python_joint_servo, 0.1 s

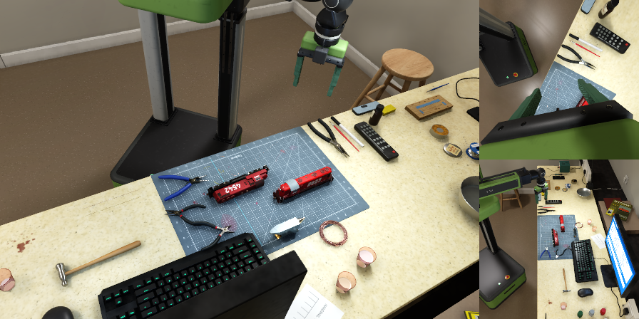R joints -72 54 0 -90 76, 227 545 211, 0 0 -100, 7 100 0, 88. Torso joints 727. Camera 1092 561 829, -64 -15 -75, -30 95 7
arm.servo_j([-1.257, 0.054, 0.000, -1.573, 1.329])
arm.gripper.move(0.088)
torso.move(0.727)

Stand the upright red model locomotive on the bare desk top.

torso.move(0.699)
